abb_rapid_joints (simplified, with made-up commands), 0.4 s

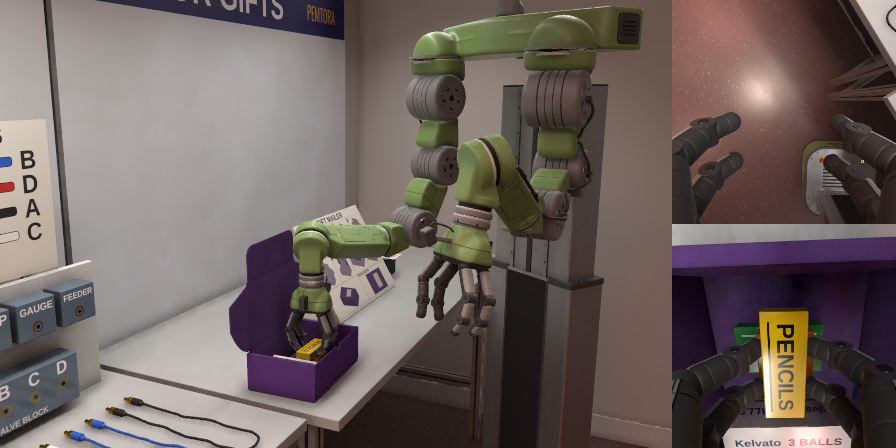R joints -7 -4 19 82 140 119 19, 455 -152 52, 1 0 -100, -61 79 0, 29, tips 18 -22 146, 18 23 146, -18 23 146, -18 -23 146. L joints 28 -25 80 65 136 136 -166, 475 370 286, 26 1 -97, 0 -100 -1, 70, tips 19 43 147, 18 -42 147, -18 -43 147, -18 43 147. Torso joints 837. Base. Camera 1100 1151 635, -47 -86 -20, -88 48 0
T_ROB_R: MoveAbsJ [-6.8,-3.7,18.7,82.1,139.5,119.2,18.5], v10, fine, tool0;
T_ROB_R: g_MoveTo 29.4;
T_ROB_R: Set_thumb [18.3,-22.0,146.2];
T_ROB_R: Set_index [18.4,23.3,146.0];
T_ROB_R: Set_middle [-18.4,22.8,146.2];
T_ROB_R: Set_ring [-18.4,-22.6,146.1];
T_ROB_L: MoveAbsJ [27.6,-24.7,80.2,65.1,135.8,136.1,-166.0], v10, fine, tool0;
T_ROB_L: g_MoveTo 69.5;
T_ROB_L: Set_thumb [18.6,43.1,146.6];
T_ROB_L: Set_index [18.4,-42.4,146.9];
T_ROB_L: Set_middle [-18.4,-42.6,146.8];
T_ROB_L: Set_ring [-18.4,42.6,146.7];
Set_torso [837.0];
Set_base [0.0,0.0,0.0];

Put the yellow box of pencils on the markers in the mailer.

T_ROB_R: MoveAbsJ [-6.9,-3.7,18.3,82.0,140.0,118.2,19.1], v10, fine, tool0;
T_ROB_R: g_MoveTo 35.7;
T_ROB_R: Set_thumb [18.3,-25.6,146.6];
T_ROB_R: Set_index [18.4,27.2,146.3];
T_ROB_R: Set_middle [-18.4,26.4,146.7];
T_ROB_R: Set_ring [-18.4,-26.5,146.6];
T_ROB_L: MoveAbsJ [27.6,-24.6,80.2,65.0,135.8,136.1,-166.0], v10, fine, tool0;
T_ROB_L: g_MoveTo 69.8;
T_ROB_L: Set_thumb [18.6,43.8,146.2];
T_ROB_L: Set_index [18.4,-42.7,146.9];
T_ROB_L: Set_middle [-18.4,-42.4,146.9];
T_ROB_L: Set_ring [-18.4,42.5,146.8];
Set_base [0.0,-0.1,0.0];
